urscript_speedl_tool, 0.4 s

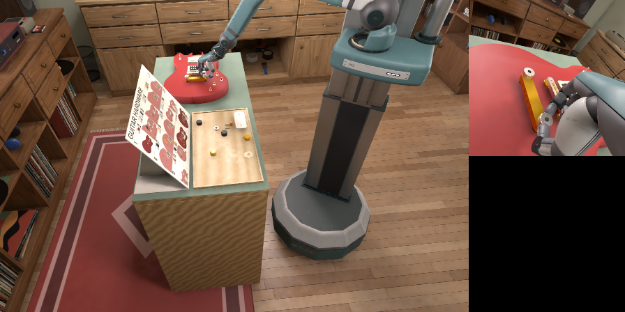R -160 805 1307, -12 98 -13, -76 -1 65, 6, tips 16 31 107, 18 61 108, 7 45 63. Base. Camera 1728, -2 72 69, 100 2 0

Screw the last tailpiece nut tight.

speedl(in_tool([0.000, 0.000, 0.000, -0.03, 0.12, 0.14]), a=5)
rq_move(255)
set_thumb([0.000, 0.000, 0.000])
set_index([0.000, 0.000, 0.000])
set_middle([0.000, 0.000, 0.000])
set_base([0.000, 0.000, 0.000])
